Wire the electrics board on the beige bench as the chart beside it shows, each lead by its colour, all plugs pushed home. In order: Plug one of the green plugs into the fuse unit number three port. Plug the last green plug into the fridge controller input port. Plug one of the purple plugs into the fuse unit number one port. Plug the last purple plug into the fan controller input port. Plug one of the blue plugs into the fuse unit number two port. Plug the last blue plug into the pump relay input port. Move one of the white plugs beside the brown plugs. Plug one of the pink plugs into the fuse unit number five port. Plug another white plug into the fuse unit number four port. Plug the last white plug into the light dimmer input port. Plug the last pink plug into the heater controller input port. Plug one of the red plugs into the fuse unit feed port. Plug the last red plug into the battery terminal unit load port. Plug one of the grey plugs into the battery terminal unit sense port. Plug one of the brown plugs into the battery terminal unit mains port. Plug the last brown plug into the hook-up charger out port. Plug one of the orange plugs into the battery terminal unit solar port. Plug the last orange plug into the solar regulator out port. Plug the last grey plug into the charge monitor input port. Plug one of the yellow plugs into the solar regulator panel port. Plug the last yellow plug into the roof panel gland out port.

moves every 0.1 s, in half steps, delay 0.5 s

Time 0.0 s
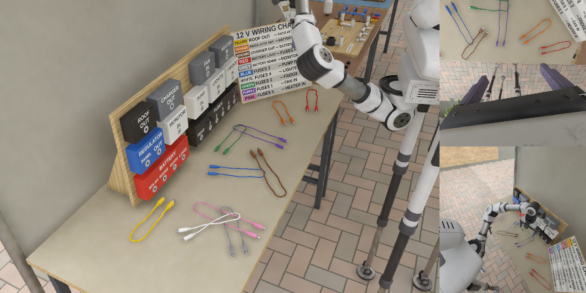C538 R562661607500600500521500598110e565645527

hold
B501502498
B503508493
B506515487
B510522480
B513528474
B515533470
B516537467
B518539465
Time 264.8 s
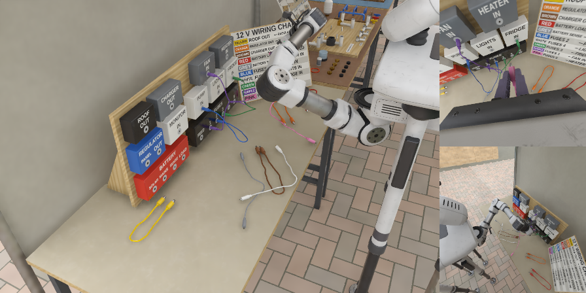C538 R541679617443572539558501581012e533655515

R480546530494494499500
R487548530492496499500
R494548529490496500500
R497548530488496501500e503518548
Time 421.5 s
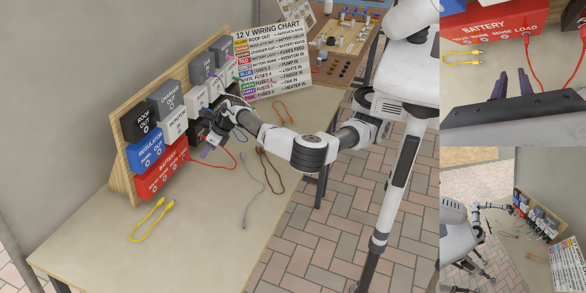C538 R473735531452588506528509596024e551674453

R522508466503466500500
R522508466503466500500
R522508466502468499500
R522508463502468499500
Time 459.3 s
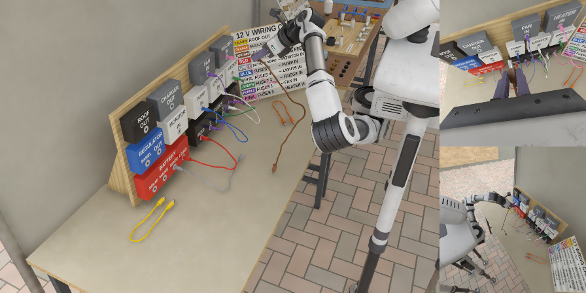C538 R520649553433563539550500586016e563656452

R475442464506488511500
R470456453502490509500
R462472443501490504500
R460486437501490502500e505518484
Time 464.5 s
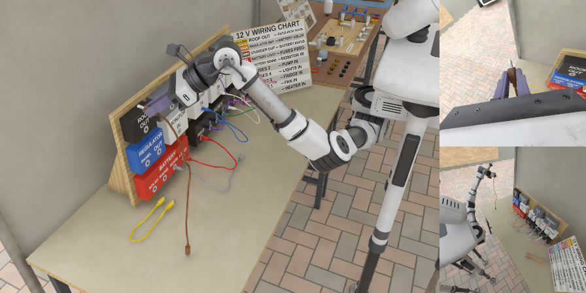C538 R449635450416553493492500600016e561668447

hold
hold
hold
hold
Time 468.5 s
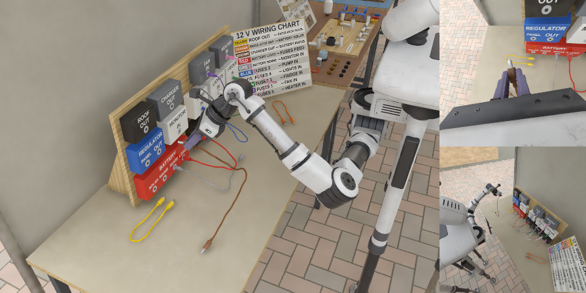C538 R467684478436577504512505599016e567692438

R498560524491508494500
R496562525492510496500
R496564525492510496500
R495564524490508497500
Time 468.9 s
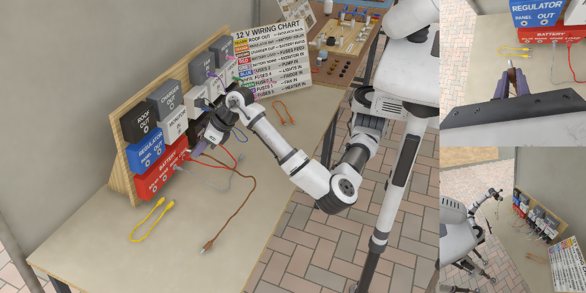C538 R471697484442581504518508598016e567698438

R496564525490508497500e490528507
R495562524492508496500
R494560522492508496500
R491558524490508497500
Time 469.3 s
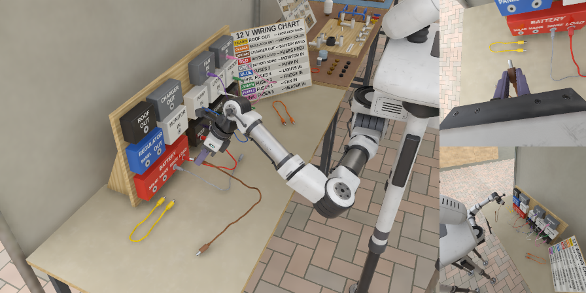C538 R472710490446584503525512596016e566702438

R486558525492508499500
R478556527492506499500e477520520
R470552527492506499500
R469550528493506500500
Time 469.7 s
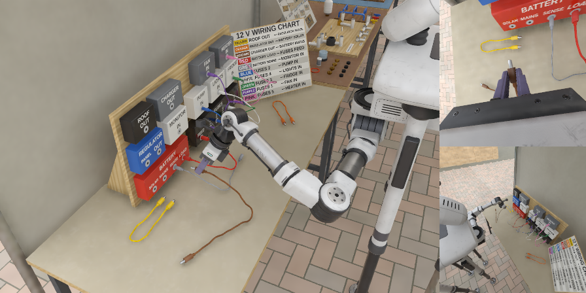C538 R471724495448586500531518593016e565708440

R469550528493504500500
R468550527493504500500
R465548526493504500500
R460540530496506501500e467516532
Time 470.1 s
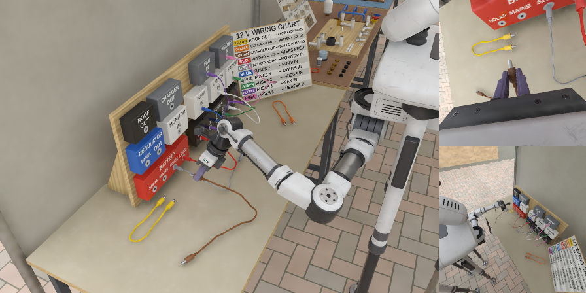C538 R468736500450586498536524590016e561711443

R455530534498506501500
R462520529500504500500
R470512520500504500500
R486506511
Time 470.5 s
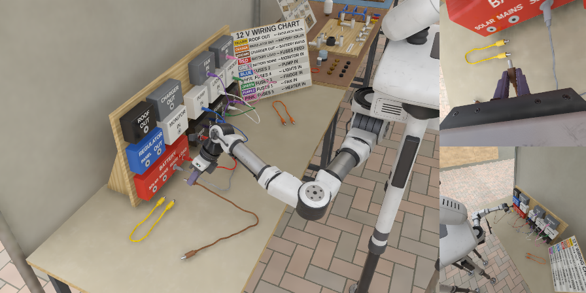C538 R461747506450586494540529587016e554714449

R495502504
R500500500
hold
hold
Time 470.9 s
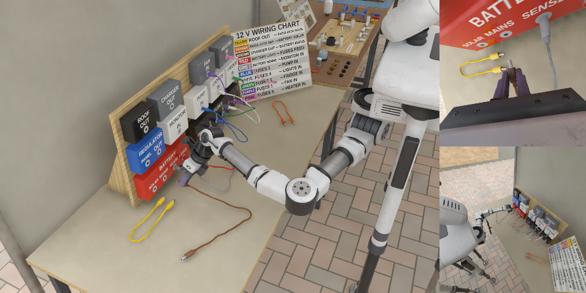C538 R452754513450586495543530585016e548716456

R497500502
R492498503497500500500
R491498504497498500500
R491500504497498500500
R491500504496498501500
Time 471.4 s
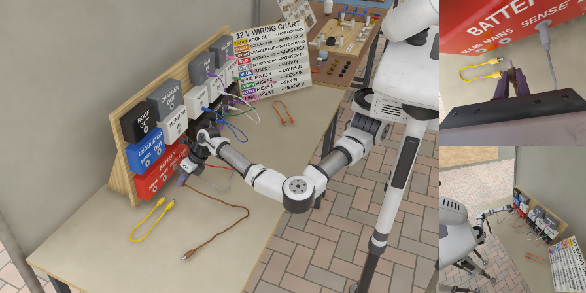C538 R450755514449586495544530585016e546716457

R489498506
R489498506497500500500
R491498504496500498500
R491500504
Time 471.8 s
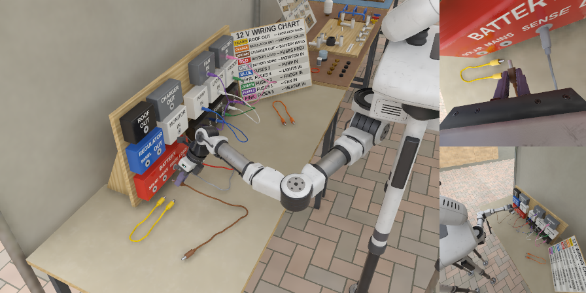C538 R448755515450586494543531585016e545715458

R491500504497498500500
R491500504497498500500
R492498503
R495498504497500500500
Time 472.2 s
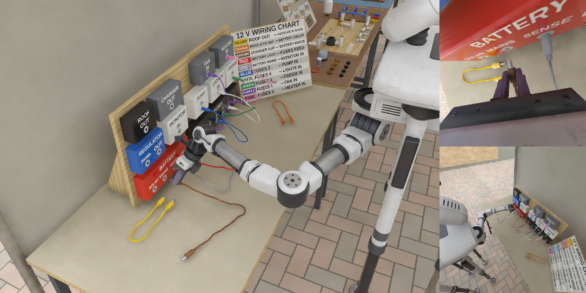C538 R446755516450586491543534584016e543714461

hold
R500500500500500500500
hold
hold
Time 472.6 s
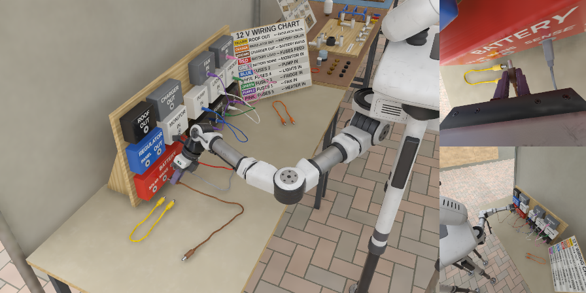C538 R444755517451586489542535584016e540712463

R498502501
R497502502
R497500502
R496498501
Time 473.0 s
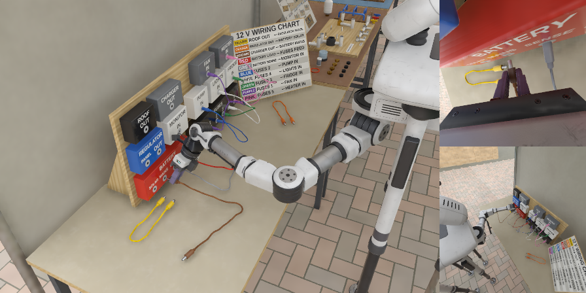C538 R444755517451586488542536583016e540712464

hold
R496500501
hold
R497502502
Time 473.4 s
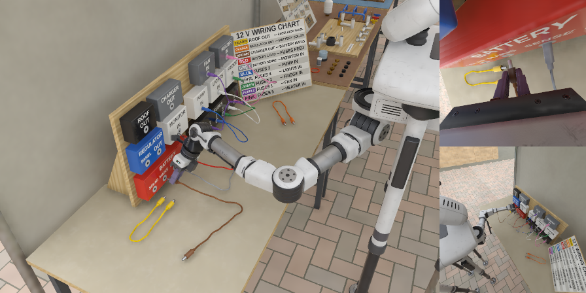C538 R443755518451586488542536583016e539712464

R497500502
R497500502
hold
R498500501
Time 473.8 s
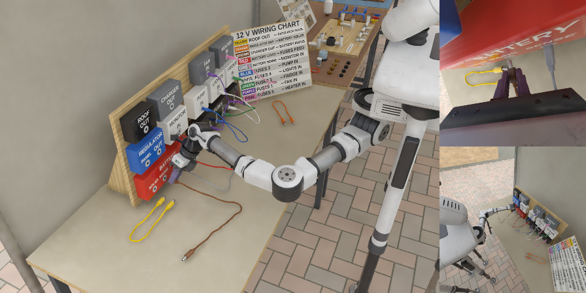C538 R442755518451586488542536583016e539712465

hold
R498500501
hold
R497500500
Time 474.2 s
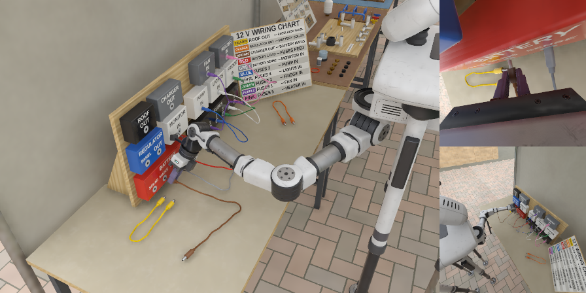C538 R442755518451586488542536583016e539712466

R497500500
R498500501
R498500501
R498500501
R498500501
R498500501
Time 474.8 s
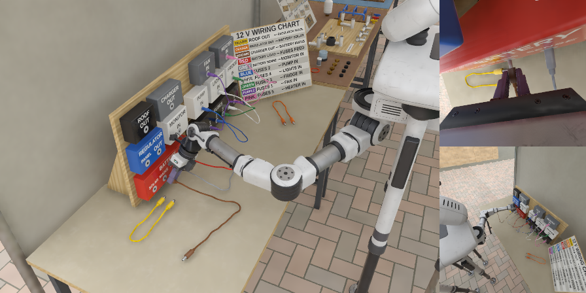C538 R441755518451586488542536583016e538712466

R498500501
R498500501
R496500501e499508506
hold
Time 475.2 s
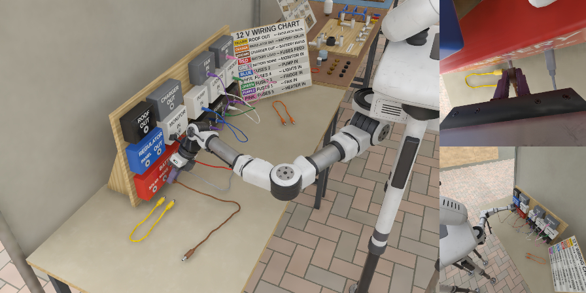C538 R441755519451586488542536583016e538711466

R496502501
hold
R500500500
hold
hold
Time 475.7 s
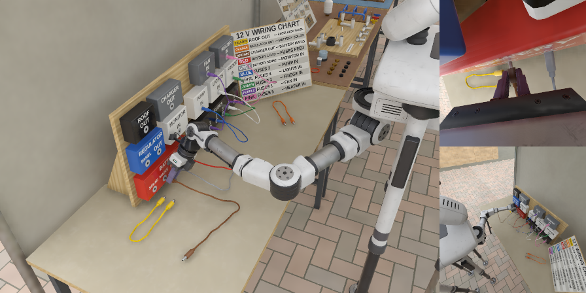C538 R440755519451586488543535583016e538712467

hold
hold
hold
hold
R496502501
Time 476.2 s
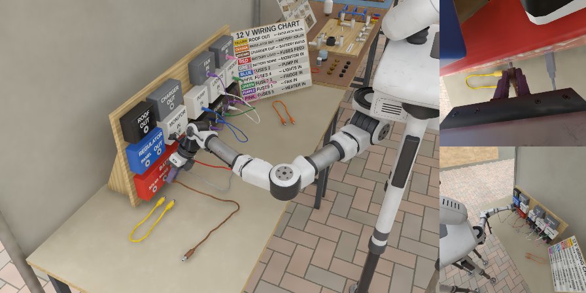C538 R440755519451586488542536583016e538712467

R492502503
R488502504
hold
R494502502
R492502503
hold
R490502503
hold
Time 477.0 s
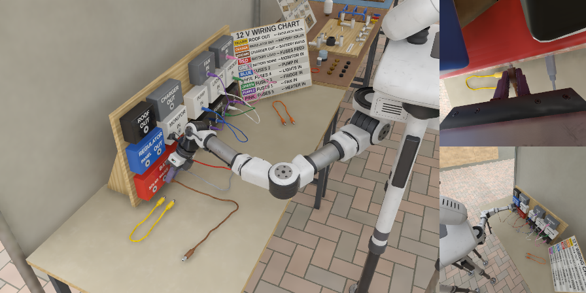C538 R439755520451586488542536583016e537712469

hold
R490502503
hold
R490502503
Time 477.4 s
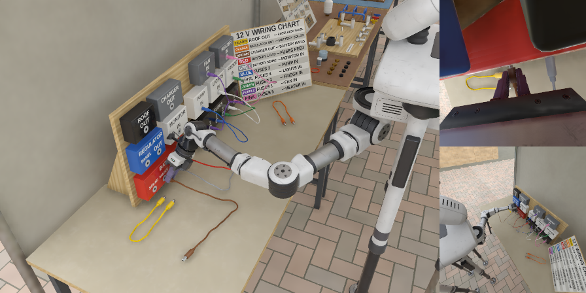C538 R439755520451586488542536583016e536712469

R491502504
hold
R491502504
R490502503
